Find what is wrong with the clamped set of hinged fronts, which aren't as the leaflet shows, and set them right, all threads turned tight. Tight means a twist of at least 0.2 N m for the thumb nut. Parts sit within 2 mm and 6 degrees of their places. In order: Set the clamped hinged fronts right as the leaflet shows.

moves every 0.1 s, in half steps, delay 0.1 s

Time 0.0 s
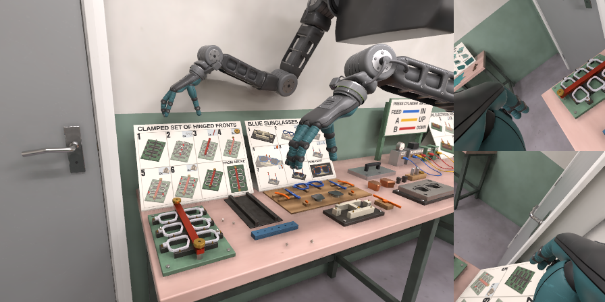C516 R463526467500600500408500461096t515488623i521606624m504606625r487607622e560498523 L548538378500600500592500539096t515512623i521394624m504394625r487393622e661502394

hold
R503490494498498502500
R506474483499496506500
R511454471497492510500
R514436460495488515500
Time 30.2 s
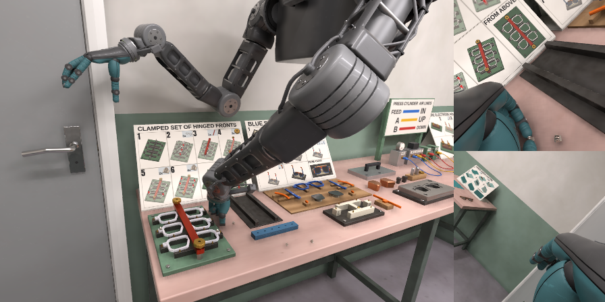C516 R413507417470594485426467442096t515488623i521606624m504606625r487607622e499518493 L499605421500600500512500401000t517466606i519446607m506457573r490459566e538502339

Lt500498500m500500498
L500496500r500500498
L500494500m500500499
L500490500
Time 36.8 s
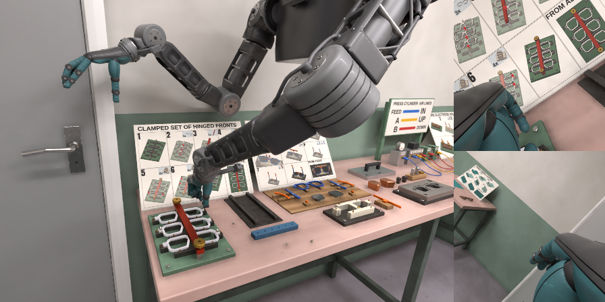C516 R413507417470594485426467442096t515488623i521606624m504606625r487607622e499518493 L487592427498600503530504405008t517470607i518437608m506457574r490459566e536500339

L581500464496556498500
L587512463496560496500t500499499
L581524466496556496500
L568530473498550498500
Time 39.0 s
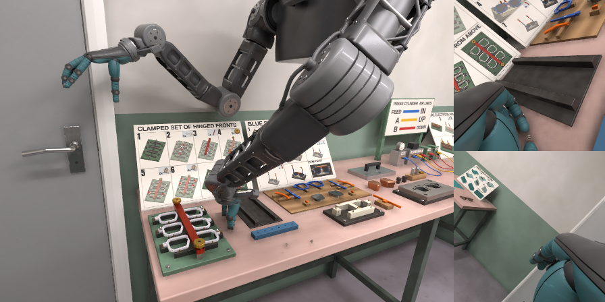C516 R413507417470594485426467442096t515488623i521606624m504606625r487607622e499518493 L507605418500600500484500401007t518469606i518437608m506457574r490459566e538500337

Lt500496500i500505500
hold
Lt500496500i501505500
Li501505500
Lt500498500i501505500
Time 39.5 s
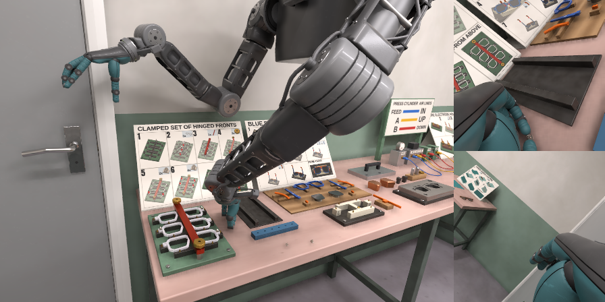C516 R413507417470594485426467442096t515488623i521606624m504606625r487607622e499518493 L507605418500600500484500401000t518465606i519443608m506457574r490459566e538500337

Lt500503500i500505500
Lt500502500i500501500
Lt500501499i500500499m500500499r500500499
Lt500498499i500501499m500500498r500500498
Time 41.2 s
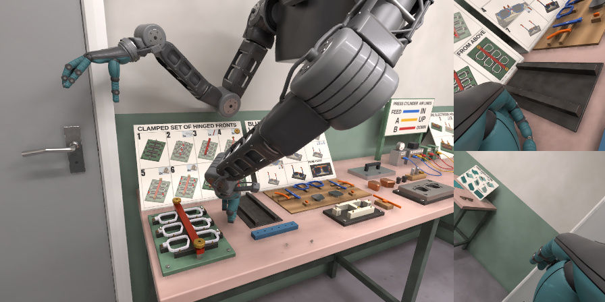C516 R413507417470594485426467442096t515488623i521606624m504606625r487607622e499518493 L508601418500600500484500401000t517465606i519446608m507457571r490459563e537498334

L486470497502480500500
L469464489502464502500
L454466483502450502500e501474468
L442474480502440502500e507484473
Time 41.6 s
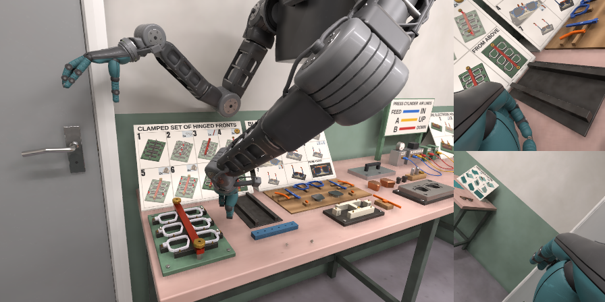C516 R413507417470594485426467442096t515488623i521606624m504606625r487607622e499518493 L503595417500600501502501400000t517465606i519446608m507457571r490459563e538494329

L436484480502438500500e522504484
L442502482502444500500
L454516485502454502500
L471520487502470502500
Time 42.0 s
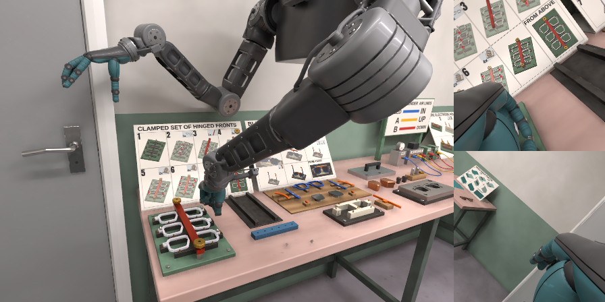C516 R413507417470594485426467442096t515488623i521606624m504606625r487607622e499518493 L491593413499600502541502409000t517465606i519446608m507457571r490459563e544497328

L487516493
L494510499
hold
hold
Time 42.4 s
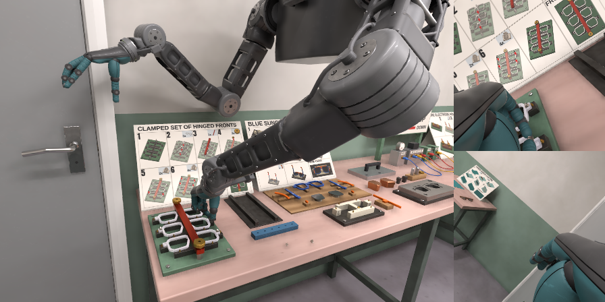C516 R413507417470594485426467442096t515488623i521606624m504606625r487607622e499518493 L488596411498600503549503413000t517465606i519446608m507457571r490459563e545499329

L502500500
hold
L500500500500502500500
L500504498500504500500
L500506498500504502500
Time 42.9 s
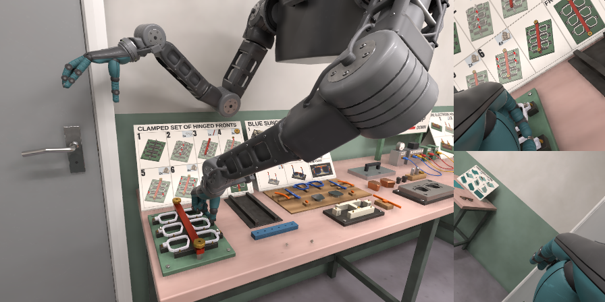C516 R413507417470594485426467442096t515488623i521606624m504606625r487607622e499518493 L489596411498600503548503412000t517465606i519446608m507457571r490459563e545499329

L500506498
L500506500
L500504500
L500502500
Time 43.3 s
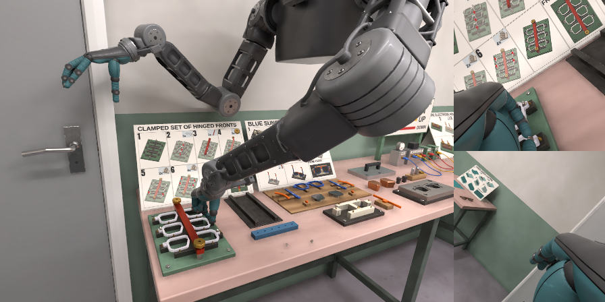C516 R413507417470594485426467442096t515488623i521606624m504606625r487607622e499518493 L488598411497600503547504412000t517465606i519446608m507457571r490459563e544499329

hold
Lt500498500
hold
hold
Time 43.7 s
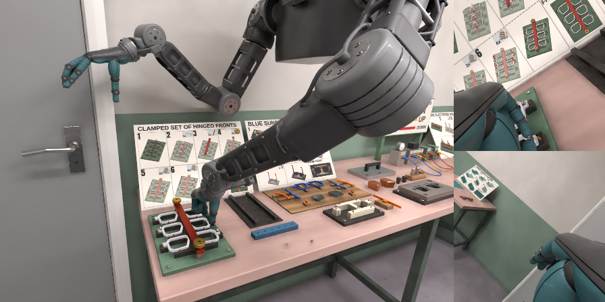C516 R413507417470594485426467442096t515488623i521606624m504606625r487607622e499518493 L489598411497600503547504412000t517465606i519446608m507457571r490459563e544499329

Lt500500499
Lt500501500i500501500
Lt500503500i500498500
Lt500504500i499495500
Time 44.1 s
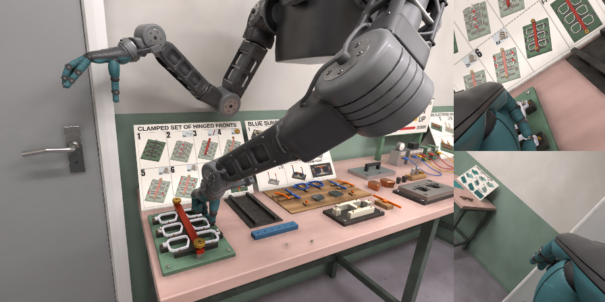C516 R413507417470594485426467442096t515488623i521606624m504606625r487607622e499518493 L489598411497600503547504412000t517465606i519446608m507457571r490459563e544499329

Lt500507502i499490500m500500501r500500501
Lt500502500i499492500m500500502r500500502
hold
Lt500498499i500499500m500500502
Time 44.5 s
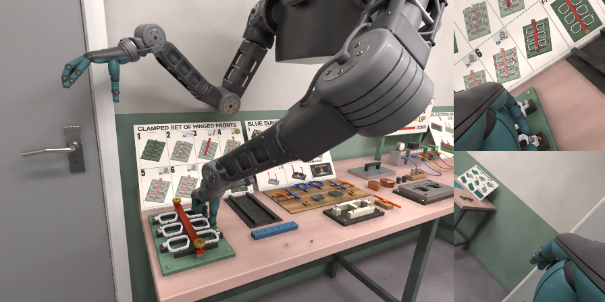C516 R413507417470594485426467442096t515488623i521606624m504606625r487607622e499518493 L489598411497600503547504412008t517469606i518437608m507457573r490459565e544499329

Lr500500501
L500496500
L502488500
L500482502
L497486508
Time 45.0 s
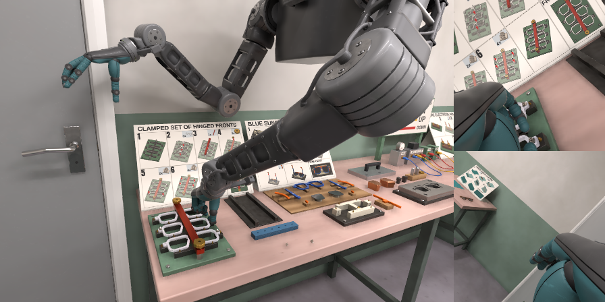C516 R413507417470594485426467442096t515488623i521606624m504606625r487607622e499518493 L489596411497600503547504412008t517469606i518437608m507457574r490459566e545499328

L493492515
L494498517
L495504511
L499508506
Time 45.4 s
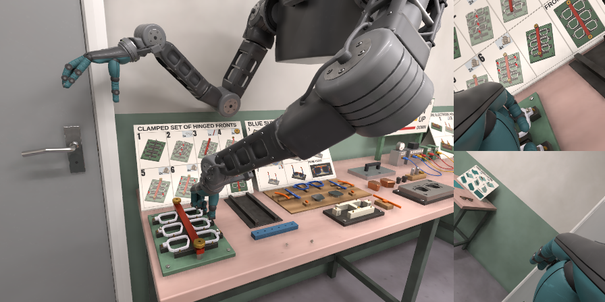C516 R413507417470594485426467442096t515488623i521606624m504606625r487607622e499518493 L488595414497600503547504412008t517469606i518437608m507457574r490459566e544499330

L500510502
L500510500
L500508500
L500506500
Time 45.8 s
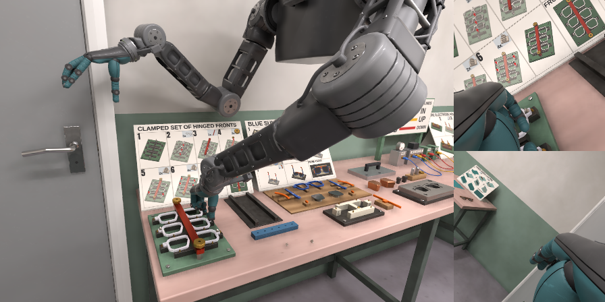C516 R413507417470594485426467442096t515488623i521606624m504606625r487607622e499518493 L487596414497600503547504412007t518469605i518437608m507457574r490459566e544500331

Lt500501501
Lt500501502
hold
L502502500
L514490497500496500500
L531478493500488500500
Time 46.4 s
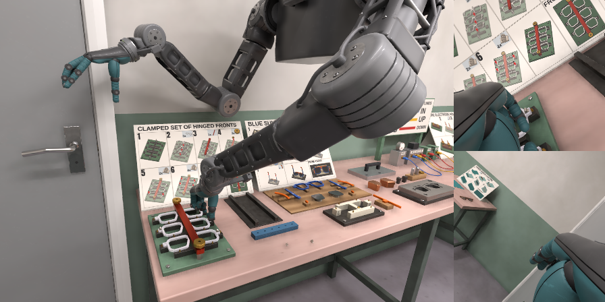C516 R413507417470594485426467442096t515488623i521606624m504606625r487607622e499518493 L488596414497600503548504412008t518469607i518437608m507457574r490459566e545500330

L555472488500472498500
L573474484500456498500
L589482481500444498500t500499499
L596488478498438500500
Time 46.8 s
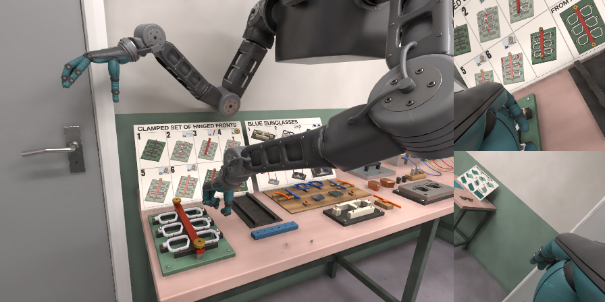C516 R413507417470594485426467442096t515488623i521606624m504606625r487607622e499518493 L502591411498600502569503428008t518470607i518437608m507457574r490459566e570508327

L602494475498436500500
L604500473498434500500
L604504471498434500500e649496537
L604506471500434498500
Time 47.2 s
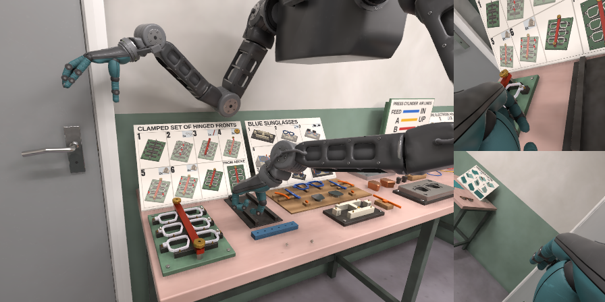C516 R413507417470594485426467442096t515488623i521606624m504606625r487607622e499518493 L525590406498600500596502471007t518469606i518437608m507457574r490459566e603511333

L604508473500436498500
L606514473500436498500
L606518475498436500500e596470551
L604522473498436498500e579470546
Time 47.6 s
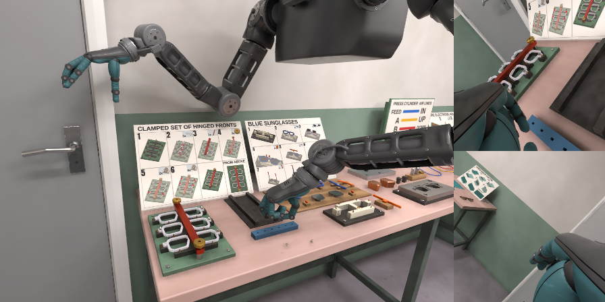C516 R413507417470594485426467442096t515488623i521606624m504606625r487607622e499518493 L544592401499600500599501510007t518469606i518437608m507457574r490459566e625505342

L594524476500442498500
L583528481500452500500
L559528486500470500500
L535524492
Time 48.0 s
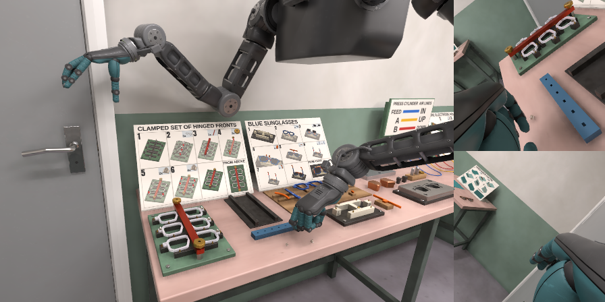C516 R413507418470594485426467442096t515488623i521606624m504606625r487607622e499518493 L561598397500600501590500543007t518469606i518437608m507457574r490459566e635500349

L514514495
hold
hold
hold
hold
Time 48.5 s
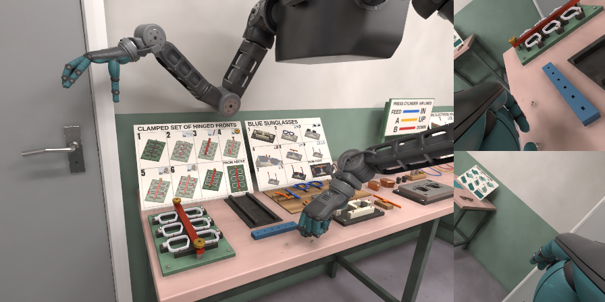C516 R413507417470594485426467442096t515488623i521606624m504606625r487607622e499518493 L562599396500600500590500543007t518469606i518437608m507457574r490459566e635500349

L500510498500494500500
L502518498500490500500
L502526500500492500500
L500526500
L500522500500498500500
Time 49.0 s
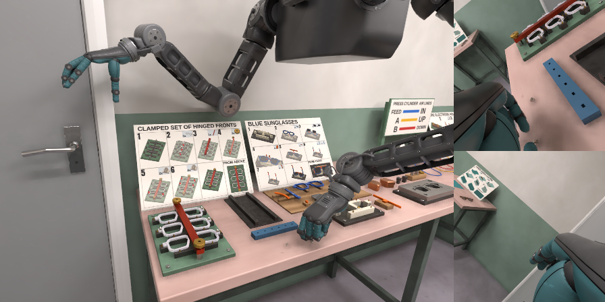C516 R413507417470594485426467442096t515488623i521606624m504606625r487607622e499518493 L562603396500600500588500547007t518469606i518437608m507457574r490459566e635502352

L500514500
hold
hold
L500500500
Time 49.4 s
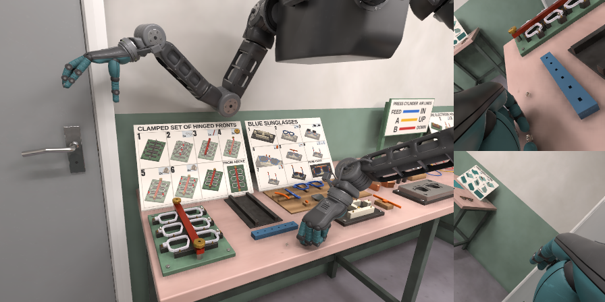C516 R413507417470594485426467442096t515488623i521606624m504606625r487607622e499518493 L562605396500600500588500548007t518469606i518437608m507457574r490459566e634503353

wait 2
L500500498t500496500i500505500
hold
Lt500496500i501505500
Li501505500
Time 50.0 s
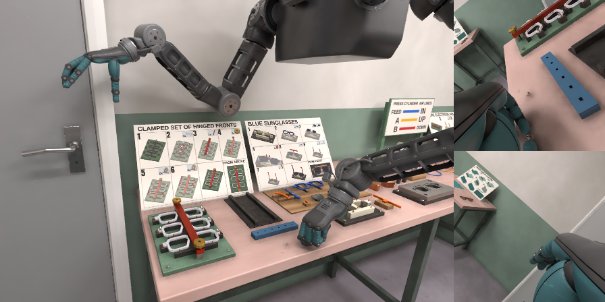C516 R413507417470594485426467442096t515488623i521606624m504606625r487607622e499518493 L562605396500600500588500548001t518465606i519442608m507457574r490459566e634503353

Li501505500
Lt500503500i500505500
Lt500502500i500501500
Lt500500499i500500499m500500499r500500499
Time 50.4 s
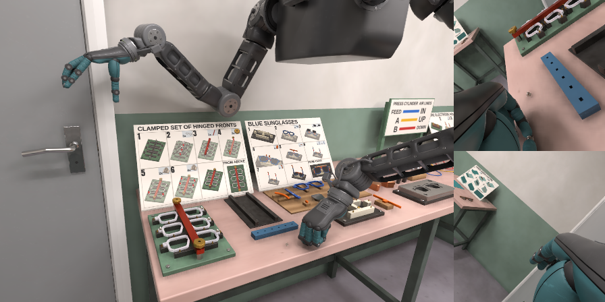C516 R413507417470594485426467442096t515488623i521606624m504606625r487607622e499518493 L562605396500600500588500548000t518466606i519446608m507457574r490459566e634503353

Li500501499m500500498r500500498
hold
L500498500t500499500m500500498
L500496500r500500499
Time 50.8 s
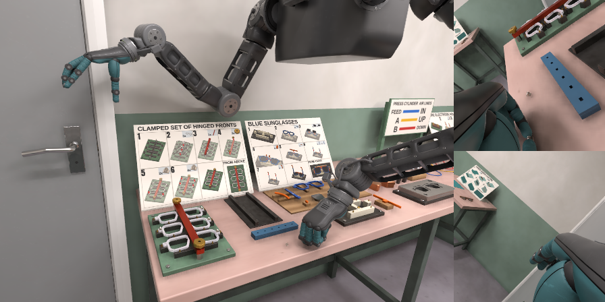C516 R413507417470594485426467442096t515488623i521606624m504606625r487607622e499518493 L562605396500600500588500548000t518465606i519446608m507457572r490459564e634503353

L500490500
L500486500
L500482500t500498500
L500482500
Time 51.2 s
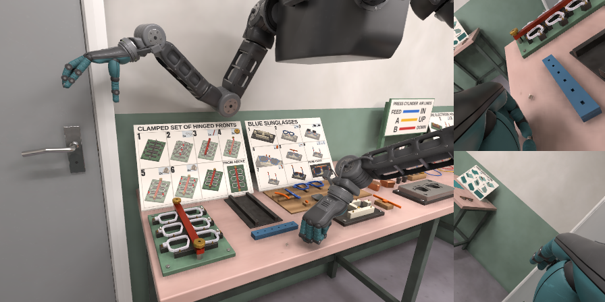C516 R413507417470594485426467442096t515488623i521606624m504606625r487607622e499518493 L562603396500600500588500548000t517465606i519446608m507457571r490459563e635502352

L498486500
hold
hold
hold
L484484498500504500500
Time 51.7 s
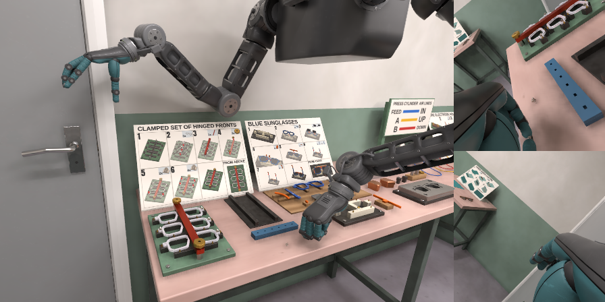C516 R413507417470594485426467442096t515488623i521606624m504606625r487607622e499518493 L562601396500600500588500548000t517464606i519446608m507457571r490459563e635501352

L463466496500510500500e488500477
L431458491498528500500e469506457
L404462488500544500500
L386468486500554502500
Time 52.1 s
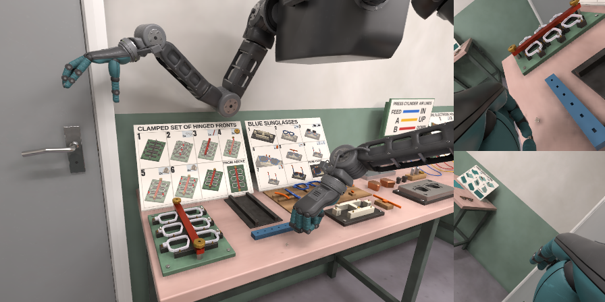C516 R413507417470594485426467442096t515488623i521606624m504606625r487607622e499518493 L550594394500600500595500532000t517464606i519446608m507457571r490459563e630502344

L378472484500558502500
L376476487500560502500e400516430
L372478487502560502500e386510429
L374480485502560502500e376502432
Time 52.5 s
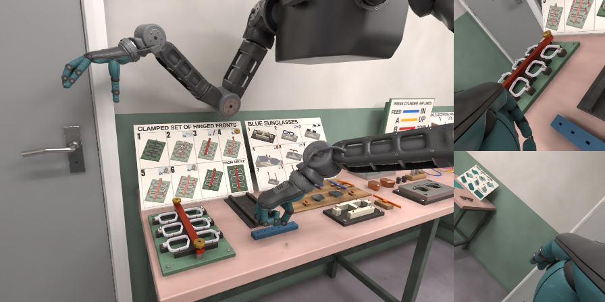C516 R413507417470594485426467442096t515488623i521606624m504606625r487607622e499518493 L525589391499600500600501491000t517464606i519446608m507457571r490459563e611505331

L376480487502560502500e367492437
L380486486500558500500e364486448
L380492484502556500500e372486467
L386496486502554500500e379484480
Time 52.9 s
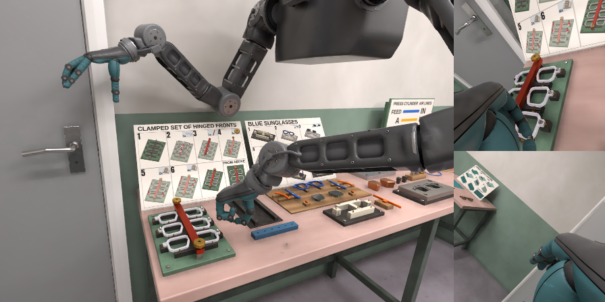C516 R413507417470594485426467442096t515488623i521606624m504606625r487607622e499518493 L500586388498600501588502452000t517464606i519446608m507457571r490459563e586504320

L394498485502550500500e376472485
L402502486502548500500e370462489
L406510486502546500500
L408516487502544500500
